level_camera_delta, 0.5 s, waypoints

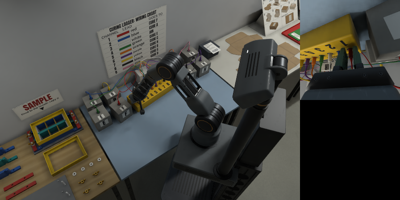R -137 1157 924, -24 87 44, -88 0 -47, 18. Base. Camera 1242, -3 78 62, 100 4 0

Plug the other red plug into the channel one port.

R516452472500500500500 B500500500
